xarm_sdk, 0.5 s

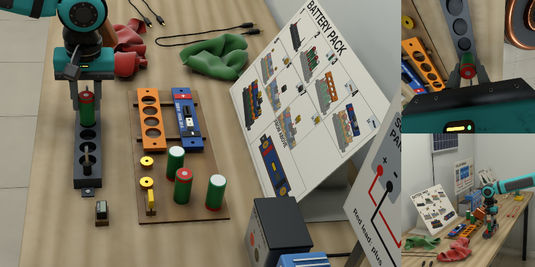R 589 75 80, 0 0 -100, -100 -4 0, 31. Camera 648 -741 719, 17 74 -65, 99 -13 11
arm.set_servo_cartesian([588.8, 75.1, 80.5, -179.8, 0.1, -87.9])
arm.set_gripper_position(242)

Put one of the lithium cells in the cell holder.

arm.set_servo_cartesian([590.7, 78.9, 70.4, -180.4, -0.2, -87.9])
arm.set_gripper_position(165)
